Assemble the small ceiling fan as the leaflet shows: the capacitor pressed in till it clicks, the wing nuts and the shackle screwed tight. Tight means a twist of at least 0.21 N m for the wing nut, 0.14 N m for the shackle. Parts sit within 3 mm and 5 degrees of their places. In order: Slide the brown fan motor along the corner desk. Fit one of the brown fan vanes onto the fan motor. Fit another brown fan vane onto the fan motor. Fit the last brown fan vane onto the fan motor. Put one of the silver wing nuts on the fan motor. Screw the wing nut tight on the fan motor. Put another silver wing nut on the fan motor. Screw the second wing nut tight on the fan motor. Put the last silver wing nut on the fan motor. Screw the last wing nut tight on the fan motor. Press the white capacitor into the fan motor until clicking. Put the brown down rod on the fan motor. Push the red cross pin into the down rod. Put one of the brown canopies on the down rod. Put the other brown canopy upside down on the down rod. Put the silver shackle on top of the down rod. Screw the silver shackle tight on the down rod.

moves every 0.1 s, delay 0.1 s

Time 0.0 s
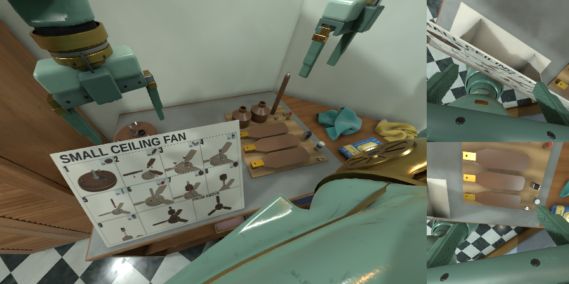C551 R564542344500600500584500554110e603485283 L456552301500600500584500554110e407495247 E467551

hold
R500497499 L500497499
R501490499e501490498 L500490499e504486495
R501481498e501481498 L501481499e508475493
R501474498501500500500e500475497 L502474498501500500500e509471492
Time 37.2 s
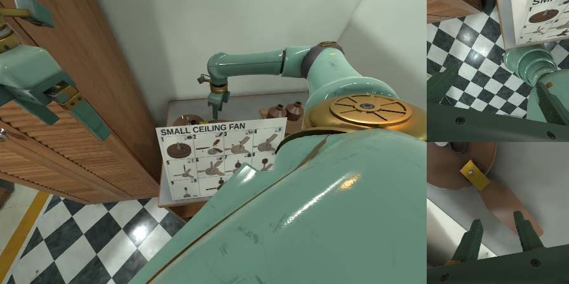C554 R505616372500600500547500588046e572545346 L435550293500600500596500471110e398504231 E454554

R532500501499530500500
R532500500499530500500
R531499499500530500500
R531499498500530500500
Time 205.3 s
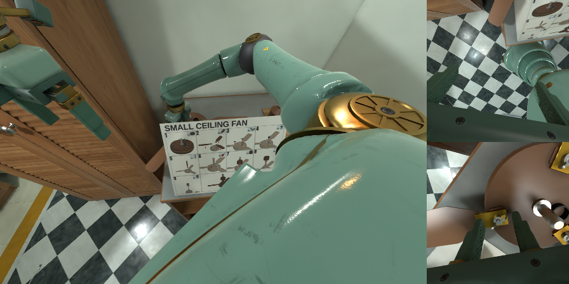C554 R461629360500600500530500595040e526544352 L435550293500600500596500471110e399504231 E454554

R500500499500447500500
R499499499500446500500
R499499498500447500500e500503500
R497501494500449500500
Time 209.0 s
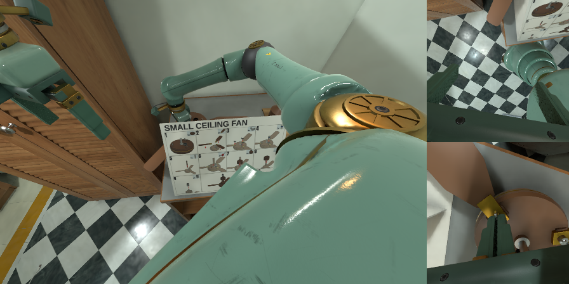C554 R461629360500600500459500591002e527546352 L435549293500600500596500471110e398503231 E454554

R498500500500552500500
R499500500500546500500
R499499499500537500500
R499499500500529500500
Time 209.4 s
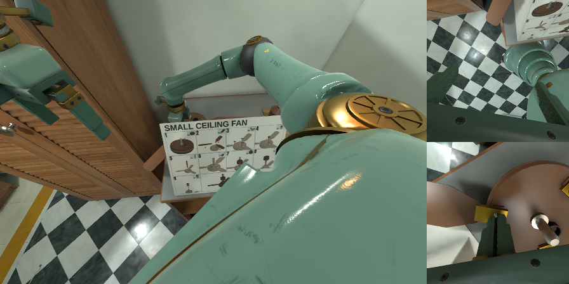C554 R461629360500600500528500596002e526544352 L435550293500600500596500471110e398504231 E454554

R499499500500524500500
R499499500500521500500
R499499500500520500500
R500499500500520500500e497494500
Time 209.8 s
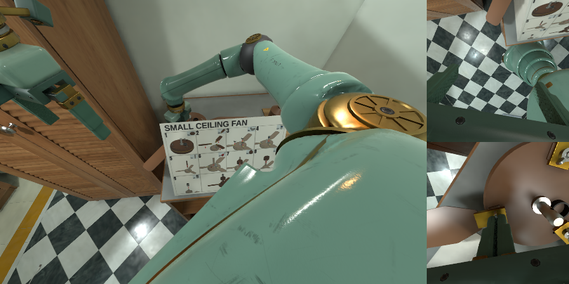C554 R460629360500600500559500581002e525543352 L435550293500600500596500471110e399504231 E454554

R500500500500521500500
R500500500500517500500
hold
hold
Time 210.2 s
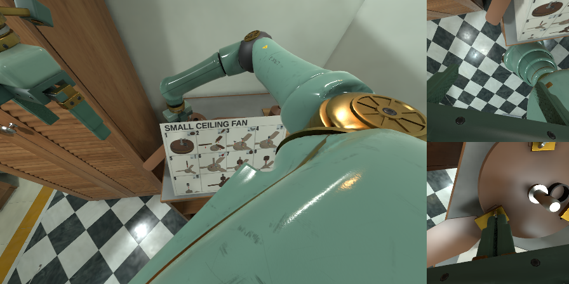C554 R460629360500600499577500564002e525542352 L435550293500600500596500471110e398504231 E454554

hold
R501500500500505500500
R501500500500510500500
R501500500500512500500
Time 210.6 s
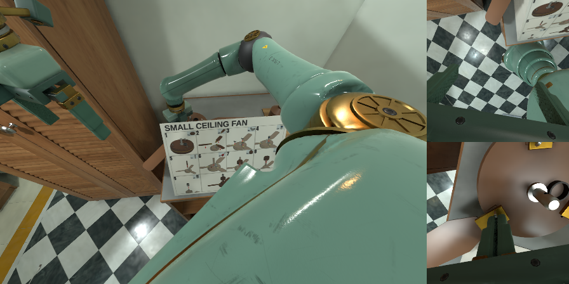C554 R460629360500600499579500561002e525542352 L435550293500600500596500471110e399504231 E454554

R501500500501511500500
R501500500501508500500
R501500500500504500500
hold
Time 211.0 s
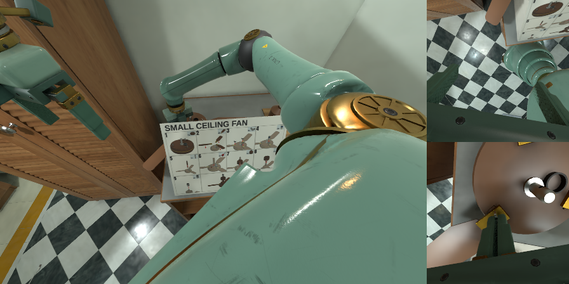C554 R460629360500600500586500551003e525541352 L435550293500600500596500471110e399504231 E454554

hold
R501500500500501500538
hold
hold
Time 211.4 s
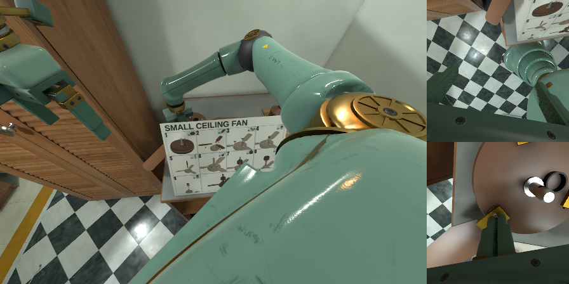C554 R460629360500600499586501551026e525541352 L435550293500600500596500471110e399504231 E454554

hold
hold
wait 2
R499499500
hold
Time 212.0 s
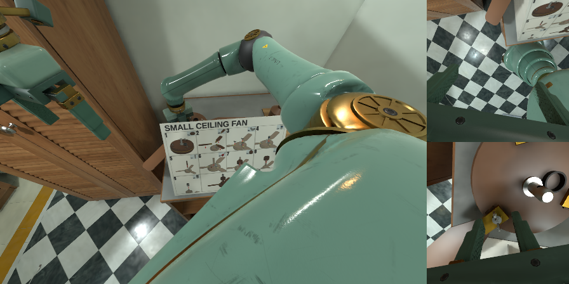C554 R460629360500600499586500550041e525541352 L435550293500600500596500471110e399504231 E454554

R499499499
R500499499500500500460
hold
R500500499
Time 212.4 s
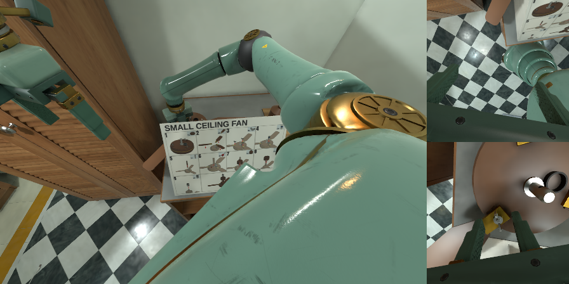C554 R460629360500600499586500550020e525541352 L435550293500600500596500471110e399504231 E454554

hold
R500500499500500500500
R500500499500495500500
R500500499500486500500
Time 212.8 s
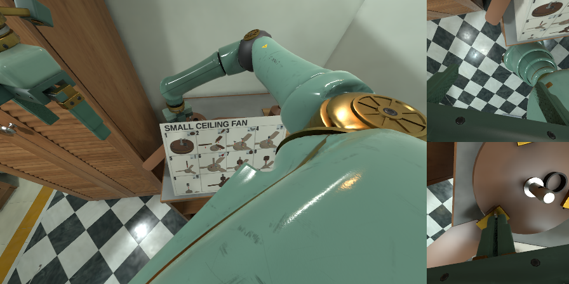C554 R460629360500600500585500552003e525541352 L435550293500600500596500471110e399504231 E454554

R500500499500470500500
R500500499500454500500
R499499499500447500500
R499499499500447500500e501505500
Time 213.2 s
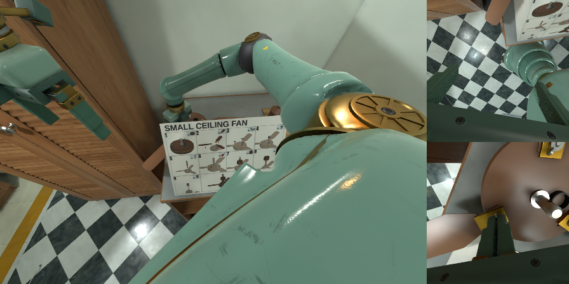C554 R460629360500600500551500586002e526544352 L435550293500600500596500471110e399504231 E454554

R499499500500446500500
R499499500500446500500
R499499500500447500500
R499499500500447500500
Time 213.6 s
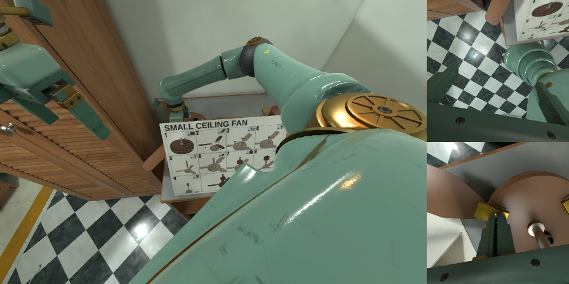C554 R460629360500600500475500597002e527546352 L435549293500600500596500471110e399504231 E454554

R499499500500447501500e502503500
R499499500500448501500
R499499499500456501500
R499499499500466501500
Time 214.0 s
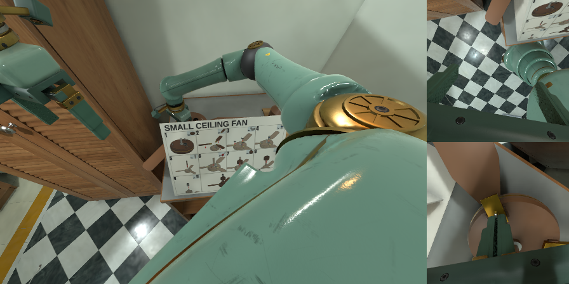C554 R460629360500600500415500553002e527548352 L435549293500600500596500471110e399503231 E454554

R500499499500480501500
R500499499500493500538
R500499499500499500500
hold
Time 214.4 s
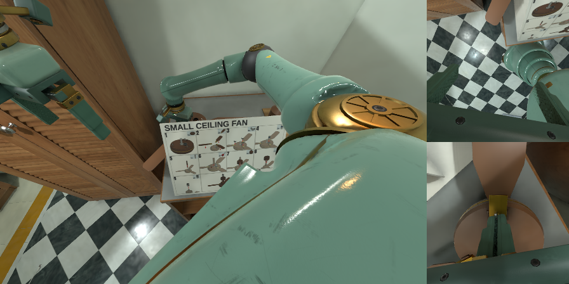C554 R460629360500600500405500531020e528549352 L435549293500600500596500471110e399503231 E454554

R500500500
hold
hold
hold
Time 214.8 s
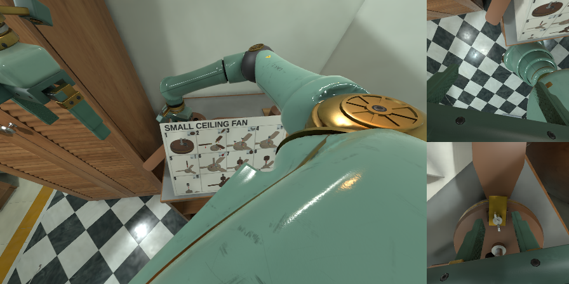C554 R460629360500600500405500531040e528549352 L435549293500600500596500471110e399503231 E454554

R498501494500507500500
R495503489500514500500
R495507490500512500500
R498509494500506500500
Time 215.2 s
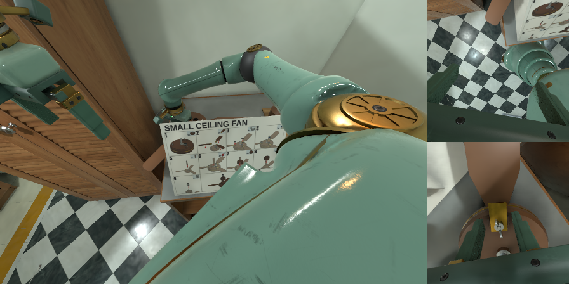C554 R459630357500600500410500544040e526550351 L435549293500600500596500471110e399503231 E454554

R500506497500502500500
R501502499500501500460
hold
hold
